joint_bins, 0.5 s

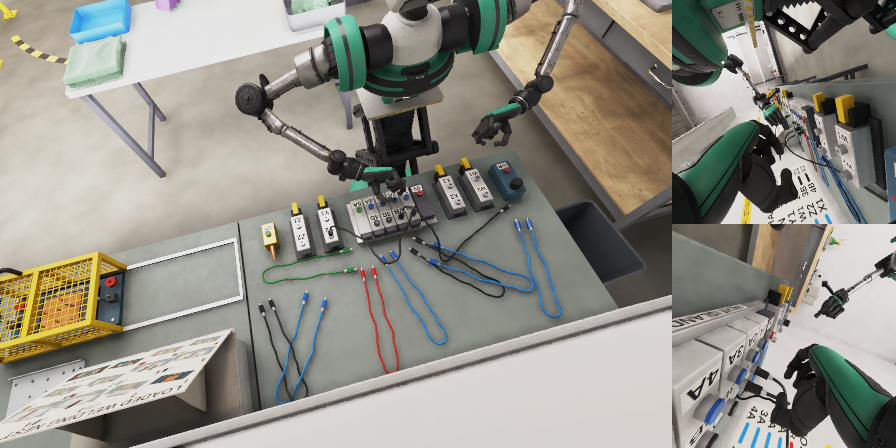R joints -27 72 -2 133 -48 14 21, 397 -147 117, 89 29 -34, -30 95 2, 11, tips 17 29 107, 18 65 108, 6 44 73, -10 41 63, -21 39 58. L joints 38 108 -66 142 5 26 -17, 332 171 167, 80 -43 -42, 47 88 0, 12, tips 17 -28 106, 17 -66 108, 6 -44 74, -10 -40 66, -21 -39 59. Torso joints 280. Base. Camera 877 -386 992, -46 3 -89, 25 96 -9

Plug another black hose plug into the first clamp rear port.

41 161 221 145 114 116 178 29 128 128 128 128 128 128 128 128 129 128 127 130 128 128 128 128 128 128 128 128 128 128 31 128 128 128 128 128 128 128 128 128 128 128 128 128 128 128 128 128 128 128
